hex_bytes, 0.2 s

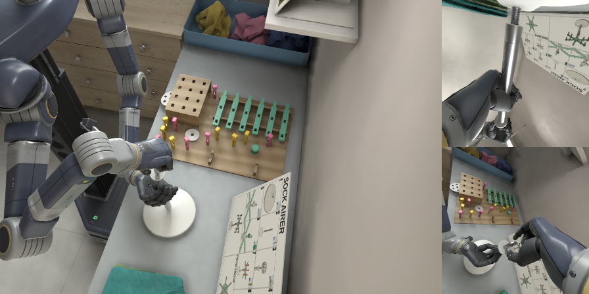R -143 764 396, 0 100 0, 76 0 65, 17, tips 15 24 124, 15 69 126, 6 43 75, -10 40 67, -21 39 60. L -112 913 398, 75 -66 -6, -5 -15 99, 0, tips 12 -52 119, 21 -46 123, 2 -51 124, -13 -51 121, -28 -57 109. Base. Camera 1893, 3 86 51, 100 -3 0

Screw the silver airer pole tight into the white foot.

800800800800800800E847FF8218008017CB801800800800800800800800800800800800800800800800FFF800800800800800800800800800800800800800800800800800800
